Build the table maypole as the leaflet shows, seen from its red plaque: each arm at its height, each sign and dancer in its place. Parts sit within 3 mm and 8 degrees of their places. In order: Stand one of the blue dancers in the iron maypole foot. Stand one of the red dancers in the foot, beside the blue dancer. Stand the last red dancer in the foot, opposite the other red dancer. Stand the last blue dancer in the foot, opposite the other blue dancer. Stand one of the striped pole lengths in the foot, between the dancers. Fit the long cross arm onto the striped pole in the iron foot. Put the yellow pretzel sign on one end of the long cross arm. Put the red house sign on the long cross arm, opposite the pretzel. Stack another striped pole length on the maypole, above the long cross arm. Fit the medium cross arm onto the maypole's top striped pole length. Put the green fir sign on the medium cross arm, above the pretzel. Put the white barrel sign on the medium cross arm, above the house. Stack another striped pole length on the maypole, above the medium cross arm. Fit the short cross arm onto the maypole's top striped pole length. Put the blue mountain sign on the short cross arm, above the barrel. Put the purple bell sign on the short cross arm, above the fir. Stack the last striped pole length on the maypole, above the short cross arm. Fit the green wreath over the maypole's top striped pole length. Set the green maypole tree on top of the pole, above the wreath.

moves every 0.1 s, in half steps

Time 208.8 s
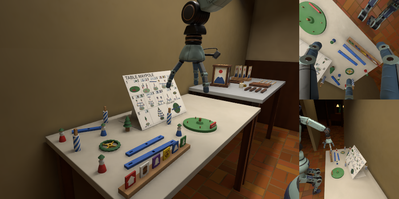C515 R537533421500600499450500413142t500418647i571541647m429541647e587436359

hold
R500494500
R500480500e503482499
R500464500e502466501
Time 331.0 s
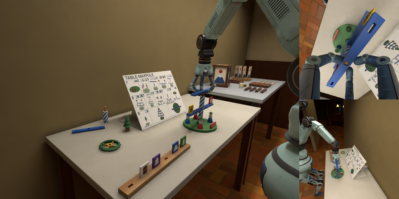C515 R567554481501600502425500566025t500477632i516511631m484511632e582438412

R500510500
R500510500
R500512500
R500512500
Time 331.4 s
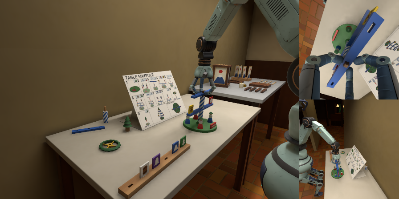C515 R567556481501600502425500566025t500477632i516511632m484511632e582439413

R500510500
R500510500
R500508500
R500506500
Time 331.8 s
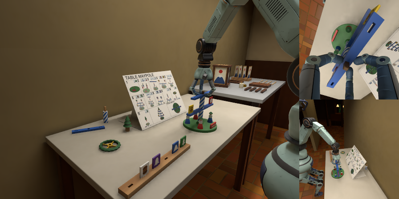C515 R567558481501600502425500566025t500477632i516511632m484511632e582440414

R500504500
R500504500
hold
R500500500m499496500
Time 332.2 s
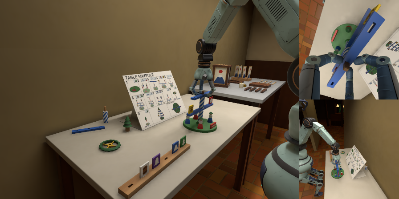C515 R567558481501600502425500566025t500477632i516511631m484511631e581440414

hold
hold
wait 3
Rt500503499i500497499m500498500
Rt500501500i500499500m500499500
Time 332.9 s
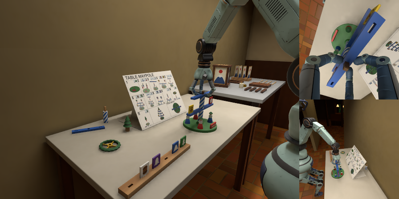C515 R567558481501600502425500566026t500476632i516510631m483510632e581440414

Rt500498500i501501500m499501500
Rt500496500i503502500m496502500
Rt500493501i508504500m492504500
Rt500494500i509504501m492504501
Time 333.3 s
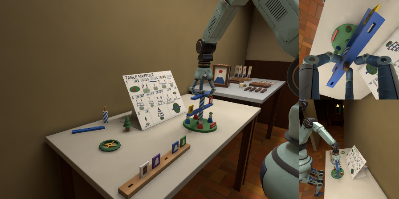C515 R567558481501600502425500566033t500472633i519512631m480512632e581440414

Rt500498500
hold
R500490500m499500500
R501464498i501500500
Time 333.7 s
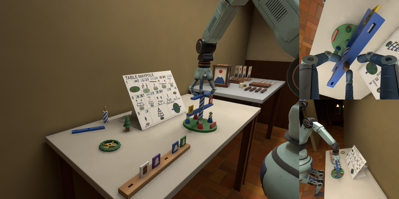C515 R567557481501600502425500566043t500470633i525515632m475515633e582440414

R496442491
R485440471
R472452447
R460478423498498499500
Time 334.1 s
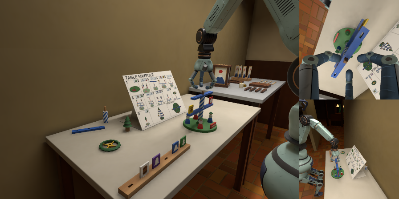C515 R564546475501600502425499566043t500470633i526515632m475515632e583433405

R450498406
R447508403498498501500
R447514402
R449522404498498501500
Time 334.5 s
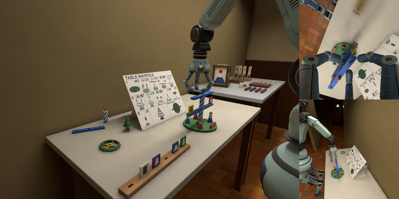C515 R553547454501600502424500565043t500470633i526515632m475515632e581428393

R453532411
R457554419
R461570426
R462580430498498501500
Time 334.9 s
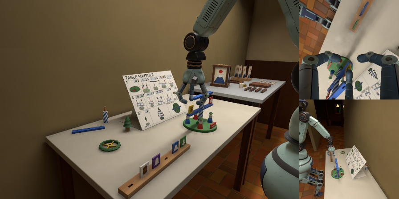C515 R543558436501600501424500565043t500470633i526515632m475515632e577429391

R462582432
R465580435
R470572441
R475556454
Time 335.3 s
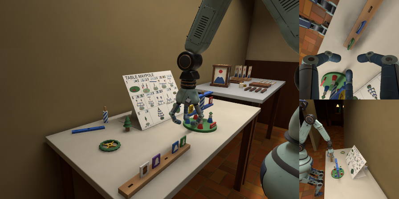C515 R536575422501600501423501564043t500470633i526515632m475515632e566435395

R483540469497498503500
R493518486
R499504496499500502500
hold
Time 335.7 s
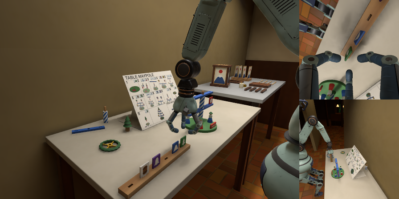C515 R534580418500600500423500564043t500470633i526515632m475515632e562438396

hold
R497518503t500506500i496497500m504497500
R497536503
R497544503
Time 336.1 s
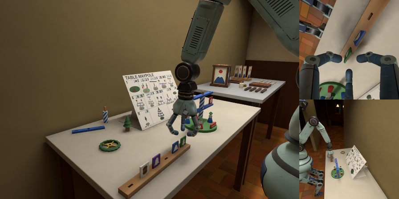C515 R533584418500600500423500564037t500474633i523513632m477513633e559440398

R499544502t500503500i496498500m504498500
R500536500t500500499i498499500m501500500
R500526500t500500499i497499499m503499499
R500514500t500502500i498499500m502499500
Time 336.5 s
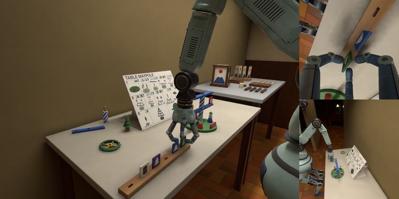C515 R533592418500600500423500564031t500476632i520512632m480512632e554446402

R500504500t500501500i498499499m502499499
Rt500503499i495497498m505497498
Rt500500499i499499500m501499500
Rt500504501i497498501m503498501
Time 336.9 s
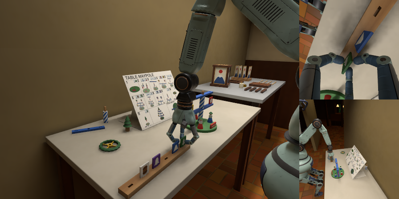C515 R533592418500600500423500564024t500479631i517510631m484509631e554446402

Ri498499501m503498501
Rt500504501i497498501m503498501
Rt500504500i496498500m504498500
Rt500504500i496498500m504498500
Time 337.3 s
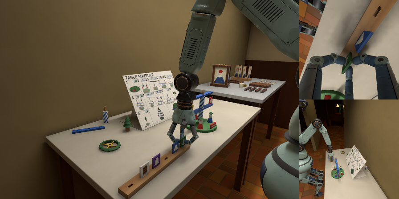C515 R533592418500600500423500564017t500483633i514508632m486508633e554446402

Rt500504500i496498500m504498500
Rt500504500i496498500m504498500
Rt500504500i496498500m504498500
Rt500499500i496497500m504497500
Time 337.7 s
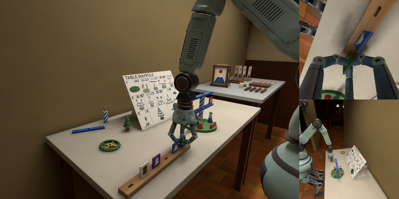C515 R533592418500600500423500564008t500487633i510506633m491506633e554446402

Rt500499500i496497500m500499500
Ri496497500
Rt500501499m501499499
Rt500503498i498498497m504498497
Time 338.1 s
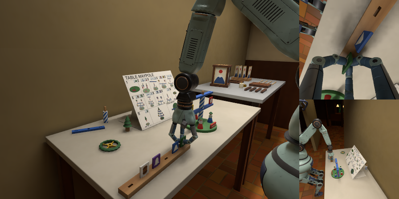C515 R533592418500600500423500564006t500486633i506504633m491505633e554446402

Rt500505497i496497495m507496496
hold
R500492500
R500482500
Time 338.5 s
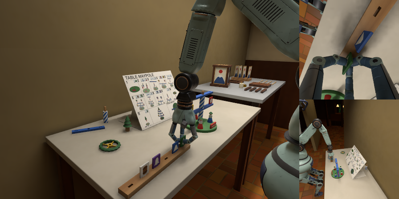C515 R533591418500600500423500564003t500487632i507504632m494504632e554446402

R501468502
R504456507
R512434526500502500500
R519420544
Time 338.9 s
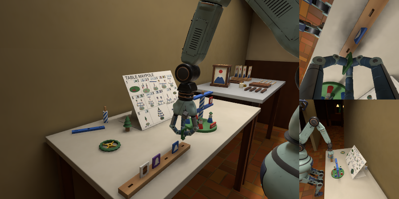C515 R534581421500600500423500564003t500487632i507504632m494504632e561439398

R526416558500502500500
R528420565502502501500
R529422570502502501500
R531422572502502501500
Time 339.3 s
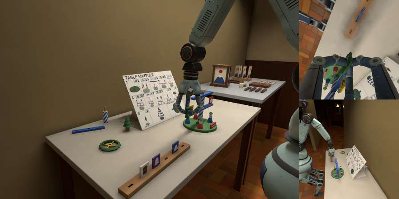C515 R540564434498600501424498565003t500487632i507504632m494504632e574431394

R531424572
R531426572502502501500
R532430575
R534438577502504501500
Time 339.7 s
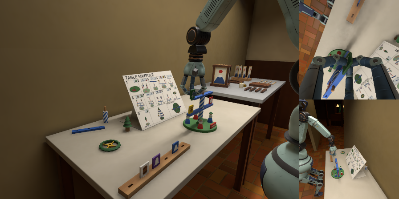C515 R547547450497600502425497566003t500487632i507504632m494504632e581428392

R532460576
R528488567
R518514544502500499500
R507530520
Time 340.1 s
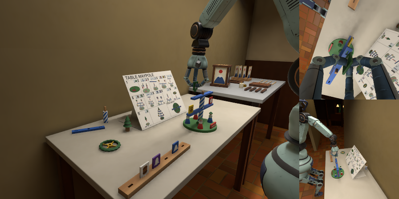C515 R552543464497600502426496567003t500487632i507504632m494504632e582430397

R503524505
hold
hold
hold
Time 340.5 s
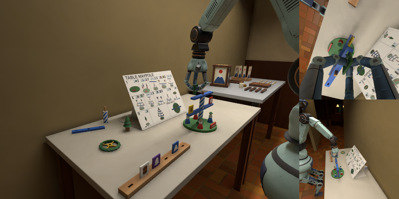C515 R553546465497600503426496567003t500487632i507504632m494504632e581431399

R498504499502502501500
R499508498
R499510498501502502500
R499510498
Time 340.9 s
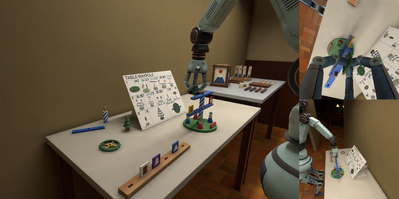C515 R553548464497600504427495568003t500487632i507504632m494504632e581431399

R498510499
R500512500
R500512500
R500512500
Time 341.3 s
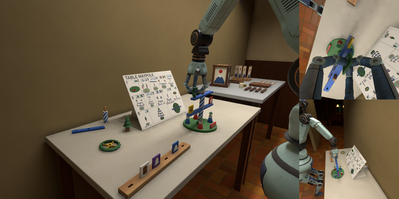C515 R552550464496600504427494568003t500487632i507504632m494504632e580432400

R500510500
R502508501
R502506501
hold
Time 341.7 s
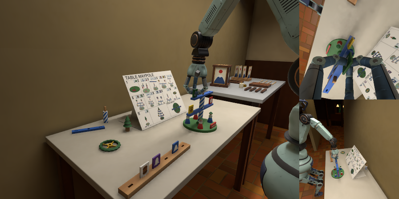C515 R553552464496600504427495568003t500487632i507504632m494504632e580432401

hold
hold
Rt500502499i498499498m502498498
Rt500501500i499500500m501500500
